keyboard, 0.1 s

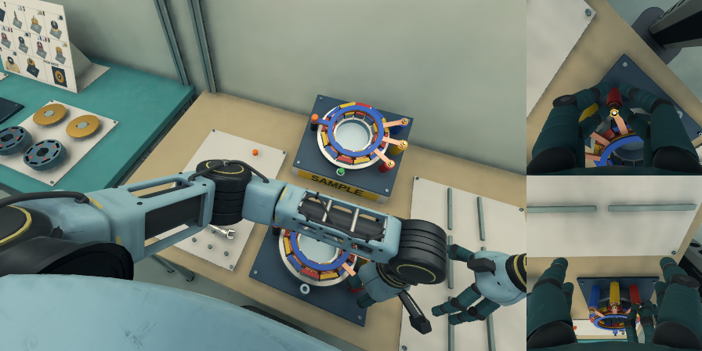R 379 544 98, -24 97 10, -38 0 -92, 112, tips 19 -66 132, 19 66 131, -19 66 131, -19 -66 131. L 221 564 84, 3 100 -8, -95 0 -31, 8, tips 19 12 131, 19 -12 131, -19 -13 131, -19 13 131. Base. Camera 1531, 0 83 55, 100 0 0

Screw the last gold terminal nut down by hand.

L> a2 e4 ring 0 -2 0
